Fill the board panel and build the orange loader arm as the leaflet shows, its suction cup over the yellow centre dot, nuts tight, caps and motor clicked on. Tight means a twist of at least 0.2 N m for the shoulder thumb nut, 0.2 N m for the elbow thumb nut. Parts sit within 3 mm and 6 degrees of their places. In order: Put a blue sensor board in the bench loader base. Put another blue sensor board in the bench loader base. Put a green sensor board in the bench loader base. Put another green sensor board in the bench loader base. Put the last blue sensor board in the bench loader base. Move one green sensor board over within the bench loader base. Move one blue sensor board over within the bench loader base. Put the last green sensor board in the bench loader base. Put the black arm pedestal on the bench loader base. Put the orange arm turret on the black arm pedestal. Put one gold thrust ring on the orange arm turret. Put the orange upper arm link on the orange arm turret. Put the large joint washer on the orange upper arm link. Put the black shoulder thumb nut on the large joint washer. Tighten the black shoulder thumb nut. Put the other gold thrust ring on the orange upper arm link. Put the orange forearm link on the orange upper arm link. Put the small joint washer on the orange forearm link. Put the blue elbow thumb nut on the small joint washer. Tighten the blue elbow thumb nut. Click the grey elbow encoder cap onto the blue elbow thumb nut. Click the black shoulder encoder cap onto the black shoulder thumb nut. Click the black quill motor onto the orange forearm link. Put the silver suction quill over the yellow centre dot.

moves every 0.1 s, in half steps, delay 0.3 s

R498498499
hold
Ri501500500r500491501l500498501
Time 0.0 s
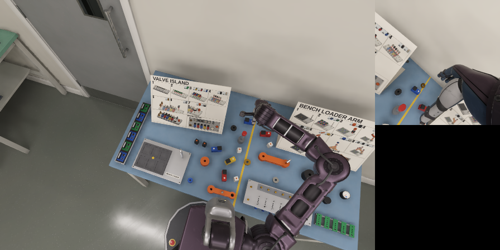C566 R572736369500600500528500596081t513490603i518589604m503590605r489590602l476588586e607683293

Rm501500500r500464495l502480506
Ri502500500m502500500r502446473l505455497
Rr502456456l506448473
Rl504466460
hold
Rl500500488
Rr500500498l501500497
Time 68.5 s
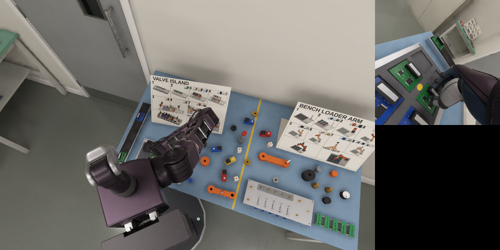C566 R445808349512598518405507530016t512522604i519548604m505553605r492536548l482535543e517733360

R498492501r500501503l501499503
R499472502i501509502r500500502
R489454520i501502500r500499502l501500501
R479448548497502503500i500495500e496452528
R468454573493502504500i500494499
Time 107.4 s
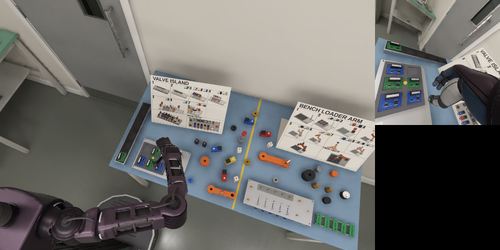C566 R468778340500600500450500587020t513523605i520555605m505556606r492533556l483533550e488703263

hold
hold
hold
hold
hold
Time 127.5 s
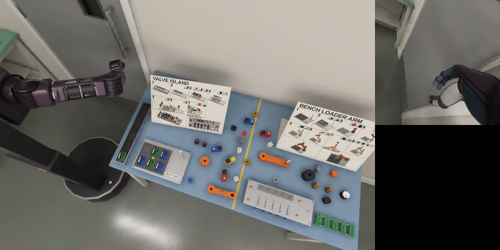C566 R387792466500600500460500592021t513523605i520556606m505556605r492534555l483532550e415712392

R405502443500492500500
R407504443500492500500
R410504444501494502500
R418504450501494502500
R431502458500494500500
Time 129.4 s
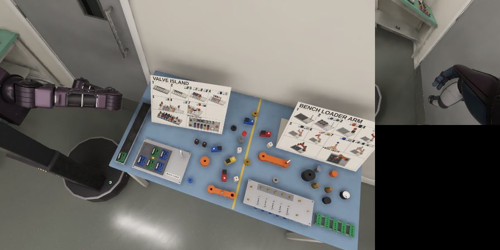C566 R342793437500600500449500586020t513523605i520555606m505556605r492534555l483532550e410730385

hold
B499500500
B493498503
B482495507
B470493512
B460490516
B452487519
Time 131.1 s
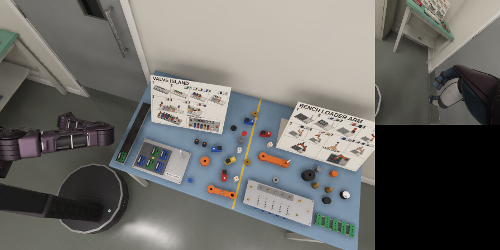C566 R331793378500600501435499576020t513523605i520555606m505556605r492534555l483532550e406730339

B486497506
B494498502
B493493504
B486484509
B478474514
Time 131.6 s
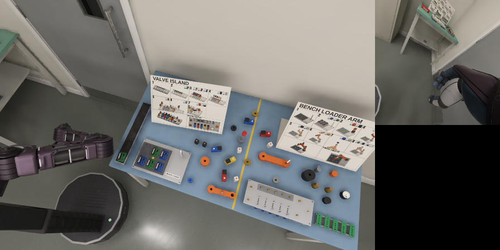C566 R330793367500600501433500574020t513523605i520555606m505556605r492534555l483532550e407730330

B471465518
B465460521
B461455524
B459452525
B458451526
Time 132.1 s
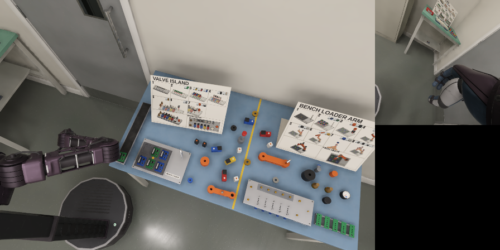C566 R338794357500600500429500571020t513523605i520555606m505556605r492534555l483532550e415730324

B459452526
B462455524
B465459522
B470465518
B477473514
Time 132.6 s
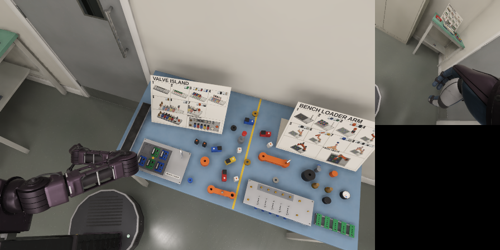C566 R357793334500600501422499563020t513523605i520555606m505556605r492534555l483532550e439730309

B484482510
B492491505
B498495502
B500493503
B500485506
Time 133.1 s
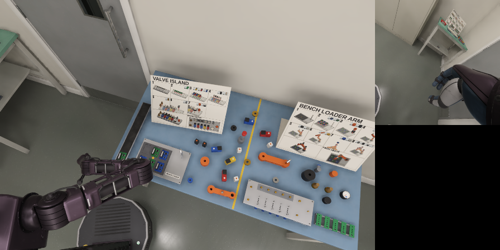C566 R367793324500600501419499559020t513523605i520555606m505556605r492534555l483532550e449730304

B499477508
B499470511
B499463514
B499457516
B498452518
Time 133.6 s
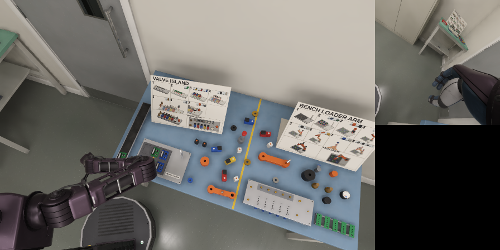C566 R374794326500600501418500557020t513523605i520555606m505556605r492534555l483532550e458730306

B498449519
B498445520
B499441522
B499439523
B499438523
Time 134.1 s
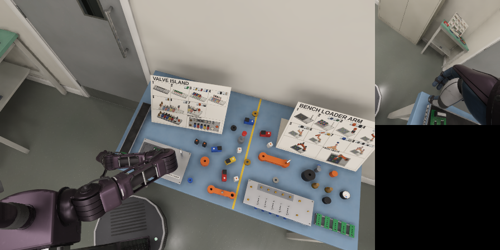C566 R392794329500600500415500552020t513523605i520555606m505556605r492534555l483532550e474730313

B498438523
B498438523
B498440522
B499442522
B499445521
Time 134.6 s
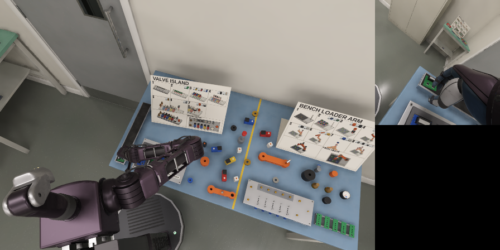C566 R420794336500600500410500544020t513523605i520555606m505556605r492534555l483532550e506730329

B498451518
B498456516
B499462514
B499467512
B499474510
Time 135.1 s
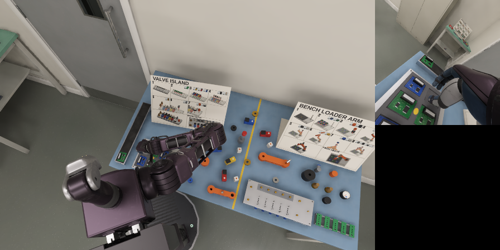C566 R442794343500600500407500537020t513523605i520555606m505556605r492534555l483532550e527730343

B499481507
B500488504
hold
hold
R494500500
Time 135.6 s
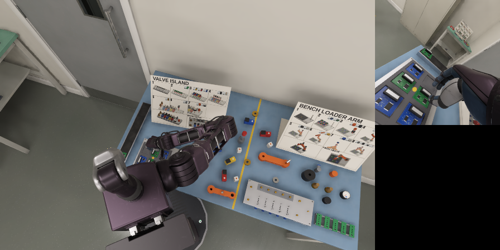C566 R451794347500600500406500534020t513523605i520555606m505556605r492534555l483532550e536730350

R487504504500498500500
R478508509
R476510509500498500500
R481510506499498498500
R488506502
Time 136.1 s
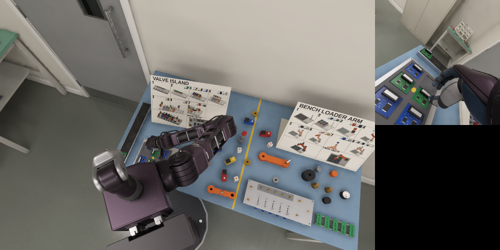C566 R449794348500600500406500533020t513523605i520555606m505556605r492534555l483532550e534731351

R496502499
hold
hold
hold
hold
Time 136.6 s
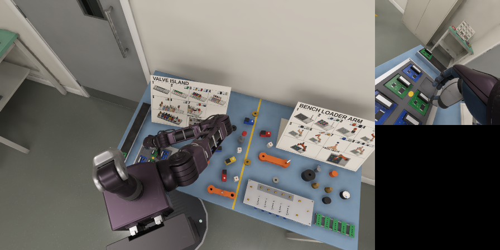C566 R446796349501600500405500532020t513523605i520555606m505556605r492534555l483532550e532732352

hold
R499518498500502500500
R502538499
R502550499501502502500
R500548500
R498538499
R498526499
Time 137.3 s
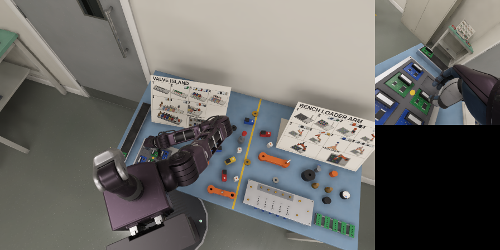C566 R447801349500600500406500533020t513523605i520555606m505556605r492534555l483532550e531735350

R498514499
hold
hold
R500500500
Ri501500499
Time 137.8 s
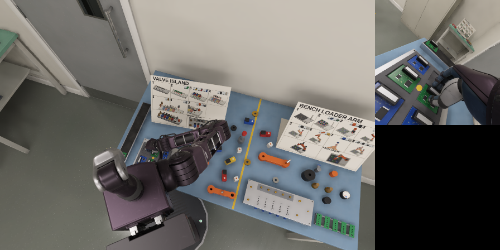C566 R446808349499600500406499534020t513523605i520555606m505556605r492534555l483532550e530738348

Rt500504500i500494499m500495500
Ri500494500
Rt500505500i500496500m500495500
Rt500505500i500495500m500495500
Rt500505500i500494500m500495500
Rt500501500i500499500m500499500
Rt500506498i499498499m500499499l500500499
Rt501510496i499496497m500497497r500500498l500500498
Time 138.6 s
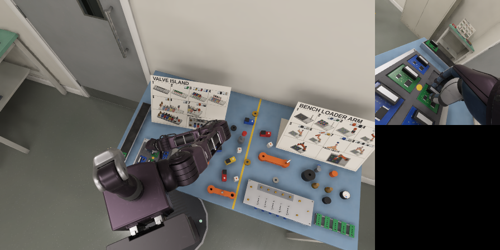C566 R446808349499600500406499534010t513528605i520550606m505550606r492534555l483532550e530738348

Rt501513495i499494497m500495497
Rr500500497l501500498
Rm500494498l501500498
Rt501511497i499493498r500500498
Rm499494498r499500498l500500498
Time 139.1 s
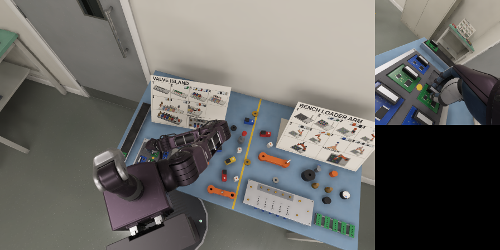C566 R447808349500600500406500534008t513529604i520549605m506550605r492534553l483532548e530738348

hold
Ri498494498r500500498l500500498
R499496498
R498480499r500501498l500501498
R492464500
R469458509
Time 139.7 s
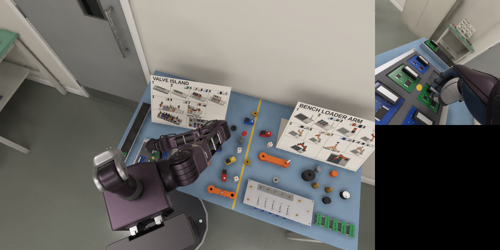C566 R447808349500600500406499534008t513529604i520549605m505549605r492534550l483533545e530738348

R448466516499500498500
R441490518m500495498r500501499l500501499e448504528
R448514516
R467524510
R487522504
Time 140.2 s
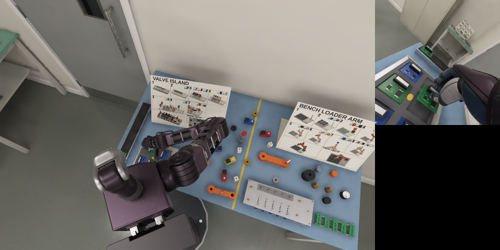C566 R441801351500600500406500534008t513529604i520549605m505549605r492535549l482533544e527737352

hold
R499504498
hold
hold
hold
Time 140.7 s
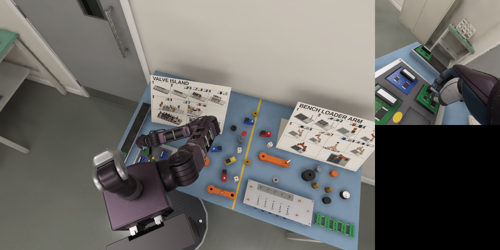C566 R434805353500600500406500534008t513529604i520549605m505549605r492535548l482534543e519739353

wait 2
R495506497
R493512498500498500500
R495514497
R498514499
R500510500
R502506501
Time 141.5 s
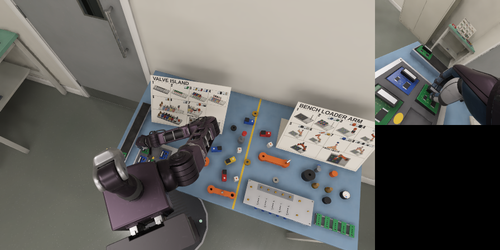C566 R434807353500600500406500533008t513529604i520549605m505549605r492535548l482534543e518740353

R507506504
R510504505
hold
hold
R495502497
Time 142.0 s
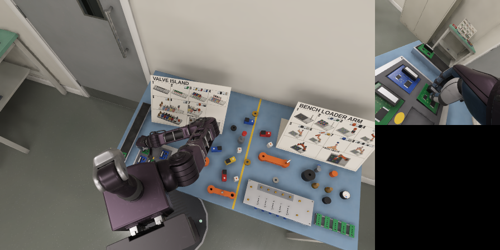C566 R434808353500600500406500533008t513529605i520549605m505549605r492535548l482534543e519740353

R488502495
R489502497
R492502500
hold
hold
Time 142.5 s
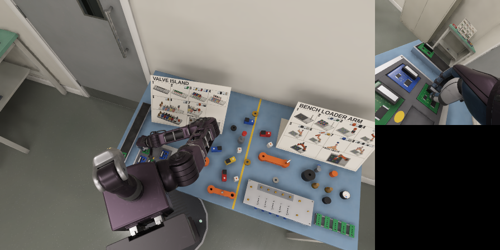C566 R434808353500600500406500533008t512528605i519548605m505549605r492535548l482534543e518741353

Rt501510497i500497499m500498499r500501499
R496500501t500503499i500499500m500499500r500500499
Rt500499500i500501500m500501500r500499500
Rt500497500i500504500m500504500r500500501
Rt500496500i500506500m500506500
Ri500508500m500506500r500500503l500500502
Ri500507500r500499503l500499502
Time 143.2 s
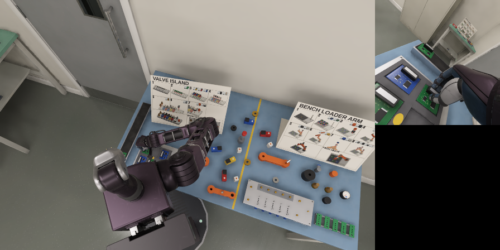C566 R433808353500600500406500533010t512525605i519548605m505549605r492535547l482534543e518741353

Ri500506501l500499505
Rt501500500r500498503l500500503
Ri500499501r500498503l500500502
Rt500501500l500500501
Rr500500502l500500501
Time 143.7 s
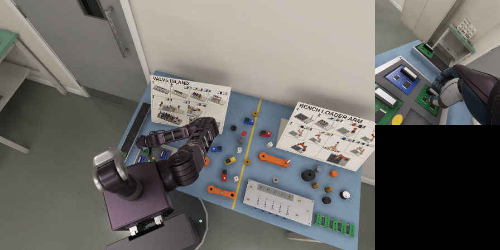C566 R433808354500600500406500533021t512522605i519557605m505555605r492535551l482534545e518741353

R499498498r500501502l501499503
Ri501499499
R499500498
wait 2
R499478498
R505454496
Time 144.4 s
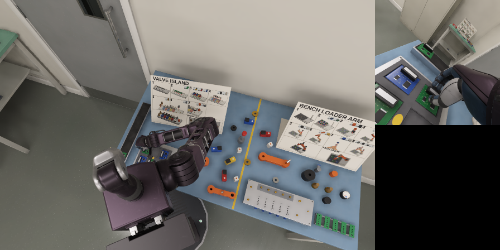C566 R433808353500600500406500533020t512523605i520555605m505555605r492534555l482533550e518741353

R530440489499500498500
R558440478498500494500
R579452472498500492500e571452493
R586466467498498492500e575452486
R579484470498498494500e566460478
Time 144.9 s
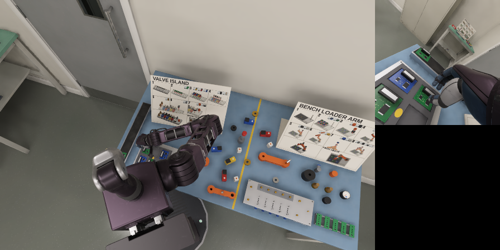C566 R439798351502600500406502533020t512523605i520556605m505555605r492534555l482533550e525735354

R565498474496500495500
R542510481
R522516489
R507514496499500498500
R502506499
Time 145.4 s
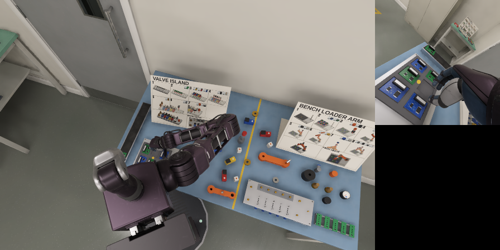C566 R458794345506600498406506533020t512523605i520556605m505555605r492534555l482533550e540727349

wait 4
R498500499
hold
hold
R498518499
R496538499500502500500
R498550499
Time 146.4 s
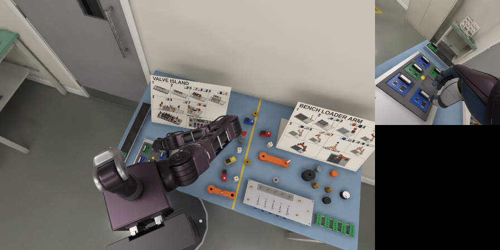C566 R459796345507600498406507533020t512523605i520556605m505555605r492534555l482533550e540727348

R498548501
R499538498
R498526499
R498514499
hold
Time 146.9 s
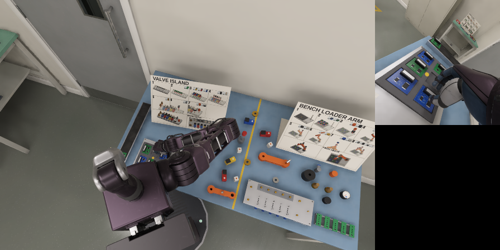C566 R459805345507600497406507533020t512523605i520556605m505555605r492534555l482533550e538731347

hold
Rt500506500i500497501m500496501
hold
Rt500507499i500496500m500496500
Rt500506500i500494500m500494500
Rt500501500i500494500m500494500
